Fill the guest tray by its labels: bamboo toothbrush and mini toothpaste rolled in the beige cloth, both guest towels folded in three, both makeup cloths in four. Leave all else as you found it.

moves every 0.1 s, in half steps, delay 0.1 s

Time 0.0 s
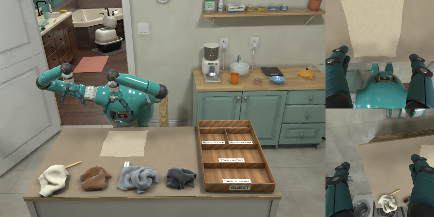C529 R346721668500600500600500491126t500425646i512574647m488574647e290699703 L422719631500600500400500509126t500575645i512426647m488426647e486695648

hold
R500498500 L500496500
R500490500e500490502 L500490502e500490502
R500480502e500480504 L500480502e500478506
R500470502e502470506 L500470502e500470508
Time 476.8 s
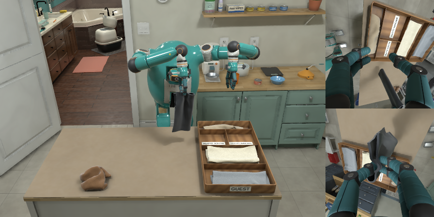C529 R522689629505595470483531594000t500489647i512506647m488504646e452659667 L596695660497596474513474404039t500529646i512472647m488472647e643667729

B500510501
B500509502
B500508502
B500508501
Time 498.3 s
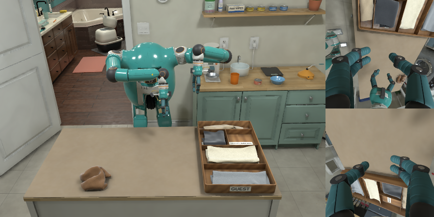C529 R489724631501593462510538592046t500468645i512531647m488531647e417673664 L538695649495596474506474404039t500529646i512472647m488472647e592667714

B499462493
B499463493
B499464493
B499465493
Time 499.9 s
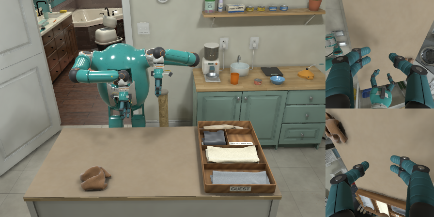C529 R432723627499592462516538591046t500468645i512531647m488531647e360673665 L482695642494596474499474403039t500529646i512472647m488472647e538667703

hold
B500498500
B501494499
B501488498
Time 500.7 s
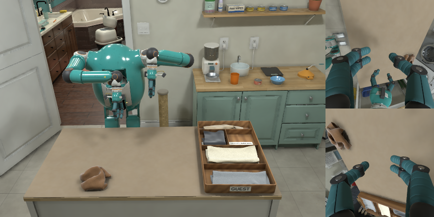C529 R421723626498592462517538591046t500468645i512531647m488531647e351672664 L471695640493596474498474403039t500529646i512472647m488472647e529667701

B503467495
B503465495
B503465495
B503465495
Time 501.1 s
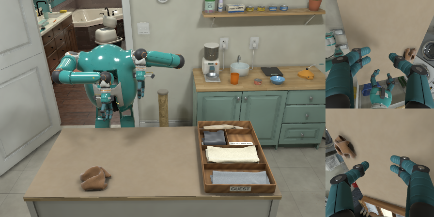C529 R404723624498592462518538591046t500468645i512531647m488531647e335672664 L455695637493596474497474403039t500529646i512472647m488472647e514667697

B503467496
B503469496
B503472496
B503476497
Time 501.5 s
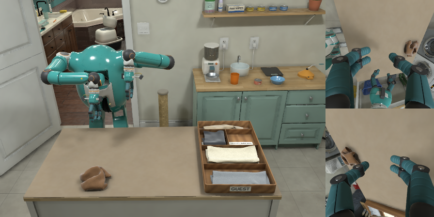C529 R386723622497593462520538591046t500468645i512531647m488531647e316673663 L437695634493596475496474403039t500529646i512472647m488472647e495667693

B502481497
B501486498
B501491499
hold
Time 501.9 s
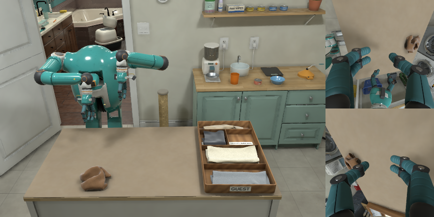C529 R379724621497593462520538590046t500468645i512531647m488531647e309673662 L430695633493596475495474404039t500529646i512472647m488472647e489667692

hold
hold
hold
hold
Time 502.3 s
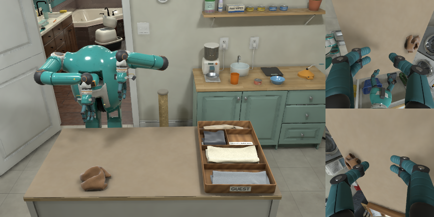C529 R379724621497593462520538590046t500468645i512531647m488531647e309673662 L430695633492596475495474404039t500529646i512472647m488472647e488667692

hold
hold
hold
R500510500e500514496 L500510498
R500528500502500500500e498540486 L500528496502500500500e502530488
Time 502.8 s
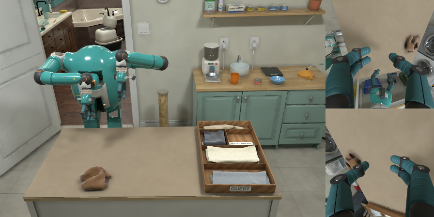C529 R379724621497592462520538590046t500468645i512531647m488531647e309673662 L430695633492596475495474404039t500529646i512472647m488472647e488667692

R500548500504500500500e498568474 L500546496504500500500e504552478
R500554498e496578470 L500552498504500500500e506562476
R500550498500500500500e498576474 L500550500e508562482
R500542502e500566478 L500544502e506556486
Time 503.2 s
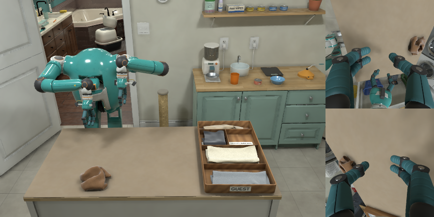C529 R379735621497593464520535591046t500468645i512531647m488531647e308690656 L430707633492597477495477403039t500529646i512472647m488472647e489680687

R500538500e500560482 L500538502498500500500e506552488
R500534500e500554484 L500532502e504548488
R500530500e502550486 L500532500e502546488
R500530500498500500500e502548488 L500532500e502544490
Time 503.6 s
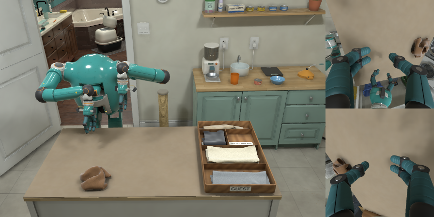C529 R379743621497593464520535591046t500468645i512531647m488531647e308700654 L430714633492597476495476403039t500529646i512472647m488472647e490689685

R500530500e502544490 L500528502498500500500e502540492
R500526500498500500500e502542490 L500528502e502540492
R500522500e504542490 L500524502e500540490
R500516500498500500500e504536492 L500514502498500500500e496536488
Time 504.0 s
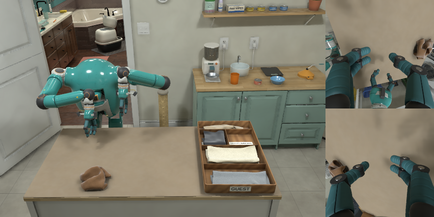C529 R379749621497593463520537591046t500468645i512531647m488531647e308710651 L430721633492597475495475403039t500529646i512472647m488472647e491698684

R500502498e504516496
L500498500
hold
hold
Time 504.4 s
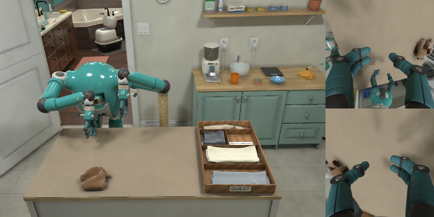C529 R379750621497592462520538590046t500468645i512531647m488531647e308714650 L430722633492596474495474404039t500529646i512472647m488472647e490703682

hold
R488500502502504496500 L492504490498504496500e494494492
R474498504504506490500e462496501 L482506480494508492500e488486486
R462496505504508486500e442488501 L476508472492510488500e482482480
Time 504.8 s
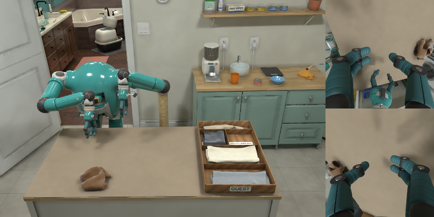C529 R377750621498593463523536590046t500468645i512531647m488531647e304714650 L429723632494596473493473404039t500529646i512472647m488472647e489701680

R456494505506510482500i500499500m500499500e432486505 L474510466490512486500e478484476
R452494507508512480500t500501500e424500511 L471510462490514486500e474486472
R448492507508512478500e424510515 L467512460488514486500e472488470
R446494507508512476500t500504499i500497499m500496499 L465514456488516484500e466500464
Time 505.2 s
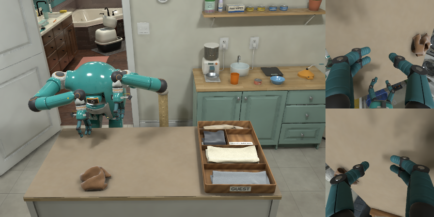C529 R369749622507594466533530590045t500468645i512530647m488530647e293713651 L424724625500595468482468407039t500529646i512472647m488472647e485698676

R442492507508514476500t500502500i500499500m500499500 L465512454486516482500t500499500i500501500m500501500e463508462
R440492507510514476500t500503500i500497500m500497500 L463514452486518480500e459506463
R442494507510514476500t500499500i500500501m500499500 L463516452486518480500
R446492507508512476500t500500501m500500499 L463516452486518482500
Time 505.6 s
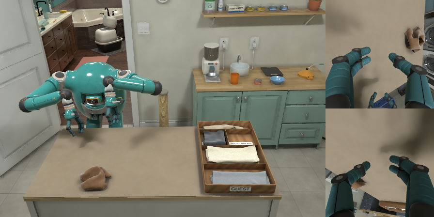C529 R357747624521593470546517587041t500471645i512529646m488528647e275717657 L416727615508591458466463414038t500528646i512473647m488473647e476699668

R448492509508512478500i500499500m500501500 L463516452486516482500
R452492507506510480500i500499499m500501500 L463516454486516482500
R456494507506506482500 L465520456488516482500
R462496507502498484500t500501500m500499500 L465522454492512480500
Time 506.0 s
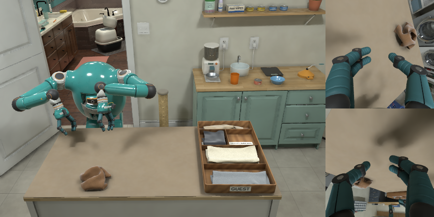C529 R344745626536589473556503583040t500471646i512527646m488528646e257720668 L407731603514583447448461424037t500528646i512473647m488473647e465701660

R464496506496490486500m500500501 L465524452494510476500i500501500m500501500
R462496509494484488500i500499500m500499500 L463528450496510472500
R462496509494484488500t500502499i500501500 L463532448496510472500
R464496508494484486500t500505499i500498500m500497499 L461536447496510472500
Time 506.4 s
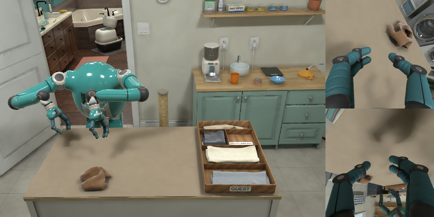C529 R336744628547584474549499587039t500471646i512527646m488528647e247721679 L400737592525578442435469430037t500528646i512474647m488474647e452703653

R464496508496484486500t500501500i500501501m500499500 L461538447496510472500t500499500i500501500m500501500
R466496508496484488500t500503499i500498500m500497499 L461538449496510472500
R466496508494486490500t500499500i500498500m500499500 L463540450498510472500
R470498506496486490500i500498500 L465538452498510474500
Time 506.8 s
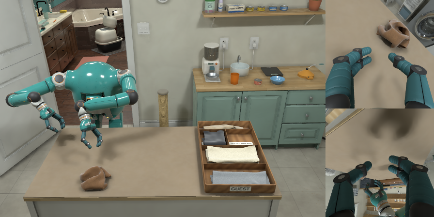C529 R329743630558578477539499592035t500475645i512527646m488526646e239721689 L392745580537569438425483436035t500527646i512475647m488475647e435705649

R472498506496488490500i500501500m500501500 L467536454496510478500
R476498506496490492500t500503500i500498500m500498500 L471534460496508480500
R480498506496490492500t500499500i500501500m500501500 L476530466498506482500
R484498504498492494500t500503500i500497500m500498500 L480524474498506486500
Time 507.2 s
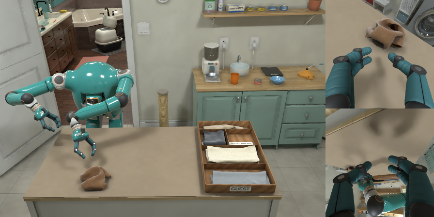C529 R323742631565573480530500595033t500475645i512525646m488525646e236722695 L385752571545561434419496441035t500527646i512475647m488475647e421709649

R486498504498494496500t500499500i500499500m500500501 L486518480498504490500
L494510490
L498504498500502498500
hold
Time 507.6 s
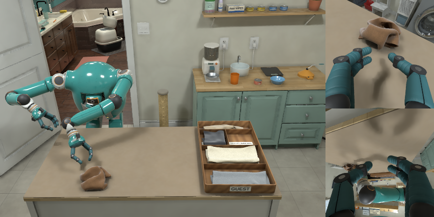C529 R321742632568571481527500596033t500475645i512524646m488525647e235722697 L383755567547557433418500443035t500527646i512475647m488475647e416711649

hold
L510510486
L522522470
L529532462
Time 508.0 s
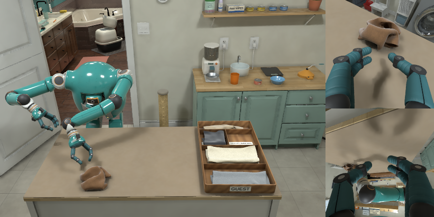C529 R321742632568571481527500596033t500474645i512524646m488525647e235722697 L384757565547557433418501443035t500527646i512475647m488475647e415712649

L531534458
L527530462
L522524470
L512512484
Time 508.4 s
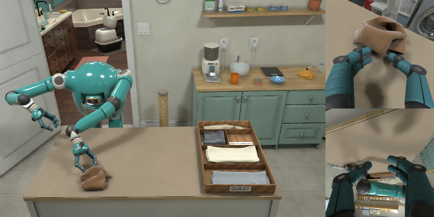C529 R321742632568571481527500596033t500474645i512524646m488525647e235722697 L391764556547557433418501443035t500527646i512475647m488475647e412717650

L504504494
hold
hold
Lt500496500i500503500m500503500
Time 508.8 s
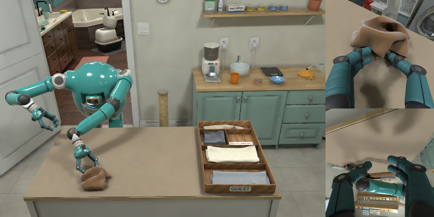C529 R321742632568571481527500596033t500474645i512524646m488525647e235722697 L391765555547557433418500443035t500527646i512475647m488475647e412717650

Lt500493498i500506499m500505499
Lt500485495i500512497m500511497
Lt500482493i500515495m500514495
Lt500484494i500514495m500514496
Lt500485494i500514495m500513496
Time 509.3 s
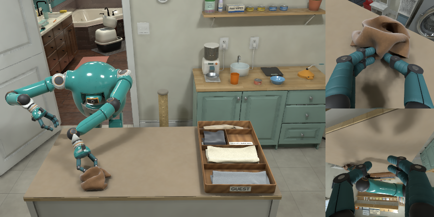C529 R321742632568571481527500596033t500474645i512524646m488525647e235723697 L391765555547557433418500443009t500512641i512485644m488487643e412717650

Lt500487495m500510497
Lt500488495i500515495m500508498
Lt500491497i500513496m500507499
Lt500491497m500506499
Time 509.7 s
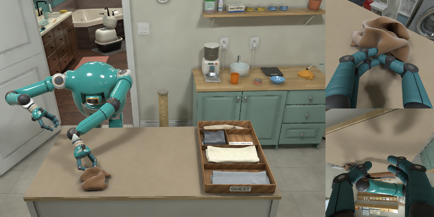C529 R321742632568571481527500596033t500474645i512524646m488525647e235723697 L391765555547557433418500443000t500504639i512489644m488497641e412717650

Lt500490496i500514495m500506498
Lt500489495i500515494m500507497
Li500516494
Lt500489494m500507497
Lt500488494i500517493m500508497
hold
Lt500487494
L500492502t500487493i500517492m500508496
L498468508i500518492m500509496
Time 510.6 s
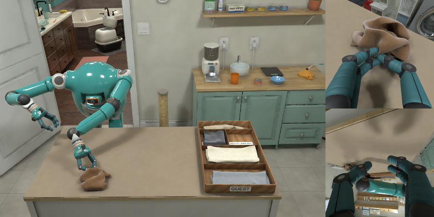C529 R321742632568571481527500596033t500474645i512524646m488525647e235723697 L391764555547557433418501443000t500503641i512490646m488498643e413717650

L496446514t500487493
L492436522502500504500
L492434530506500508500t500486493
L491432538510502514500i500519491
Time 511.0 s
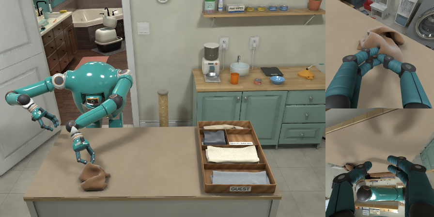C529 R321742632568571481527500596033t500474645i512524646m488525647e235723697 L390753559545559433417499444000t500503641i512490646m488498643e417711649

L491436542514504516500m500510495
R500500500 L493446538512504516500t500486492
L494462528510502514500
L498484512
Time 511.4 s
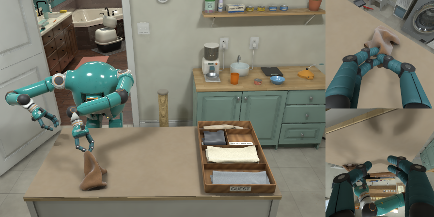C529 R321742632568571481527500596033t500474645i512524646m488525647e235723697 L388740568536569437416494446000t500502641i512490647m488498643e426702649

L500496502
hold
hold
hold
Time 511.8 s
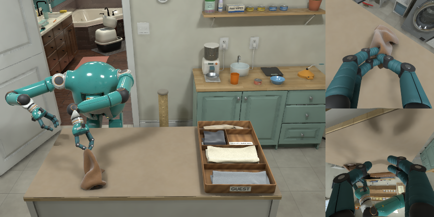C529 R321742632568571481527500596033t500474645i512524646m488525647e235723697 L388739568535571439416494445000t500502641i512490647m488498643e428700649

hold
hold
hold
hold
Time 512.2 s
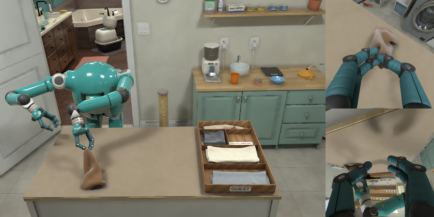C529 R321742632568571481527500596033t500474645i512524646m488525647e235723697 L388739568535571439416494445000t500502641i512490647m488498643e428700649

hold
hold
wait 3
L496480516502504504500
L492460532502510508500
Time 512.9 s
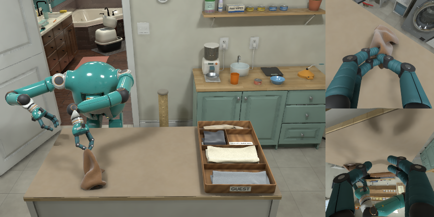C529 R321742632568571481527500596033t500474645i512524646m488525647e235723697 L388739569535571439416494446000t500502641i512490647m488498643e429700649

L491448542502514510500
L489448552504516510500
L487458562506518510500
L485468572508520510500
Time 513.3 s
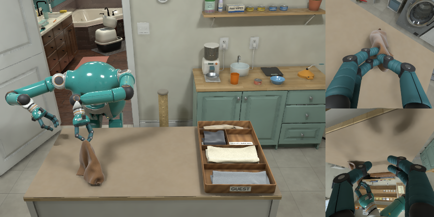C529 R321742632568571481527500596033t500474645i512524646m488525647e235723697 L385728579522574437411489455000t500502641i512490647m488498643e439694651

L483474580508522510500
L479476588510522510500
L479478590510522508500
L481480586508522508500
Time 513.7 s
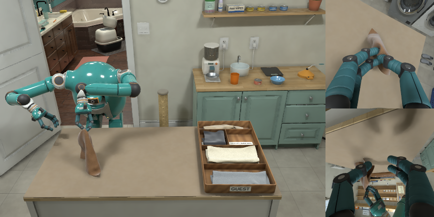C529 R321742632568571481527500596033t500474645i512524646m488525647e235723697 L381723595508578438407485468000t500503641i512490647m488498643e446693653

L485486572508518508500
L491490552508512506500
L494494528504508502500
hold
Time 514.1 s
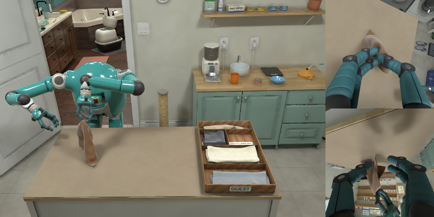C529 R321742632568571481527500596033t500474645i512524646m488525647e235723697 L378719612495582442404481480000t500503641i512490647m488498643e452691655

L498502500502500500500
hold
L500500500
R500498500 L500496500
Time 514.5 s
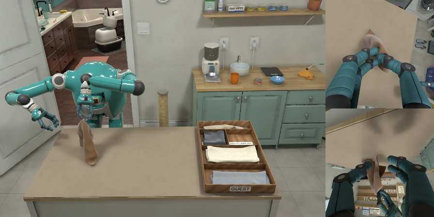C529 R321742632568571481527500596033t500474645i512524646m488525647e235723697 L377719612495582443404481481000t500503641i512490647m488498643e452691655

R498486500e504504498 L500484500e500492502
R498470500e510502496 L500468500498500500500e498480504
R500454500498500500500e512490498 L500454502e498464508
R500444500e514478498 L500444502498500500500e498452510
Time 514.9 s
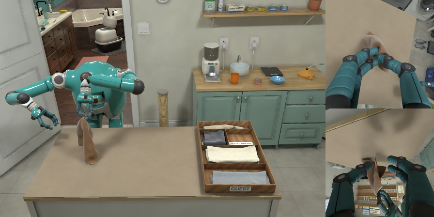C529 R321737632568571481527501596033t500474645i512524646m488525647e236722696 L377714612495582442404481481000t500503641i512490647m488498643e451686655

R500440502e514470498 L500440502e498448514
R500444502498500500500e512466500 L500442502498500500500e498448514
R500454500e510466504 L500454500e500452516
R500462500e512468504 L500462500e500456518
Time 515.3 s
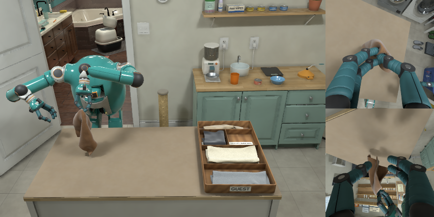C529 R321724632568571480527502596033t500474645i512524646m488525647e239715696 L377701613495581441404481481000t500503641i512490647m488498643e451675659

R500460500e514466506 L500460500e500452520
R500460500e514466508 L500460500e500452522
R502466500e516468508 L500466500e498456524
R500480500502500500500e520474512 L500480498502500502500e498464526
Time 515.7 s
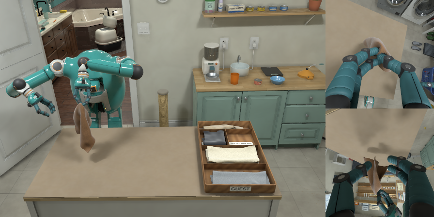C529 R321716632568571480527502596033t500474645i512524646m488525647e241709697 L377693613495581441404481481000t500503641i512490647m488498643e450667662

R500498500504500500500e520488512 L500500496504500502500e498480522
R500512498e512502504 L500514496
hold
hold
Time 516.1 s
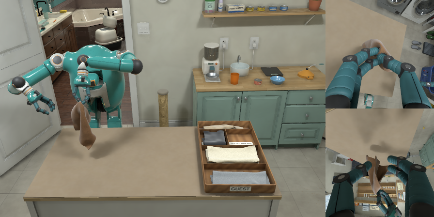C529 R321715632568571482526500596033t500474645i512524646m488525647e245707699 L377693612495582443404480481000t500503641i512490647m488498643e450663666

L500486502498500500500
R500494502500500500500 L500494502
hold
hold
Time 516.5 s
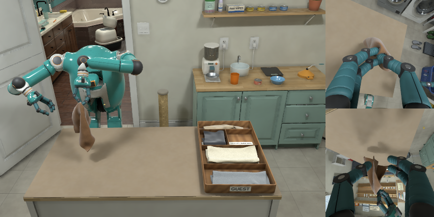C529 R321714632568571481527500596033t500474645i512524646m488525647e245706699 L377692612495582443404480481000t500503641i512490647m488498643e450662666

hold
hold
hold
hold
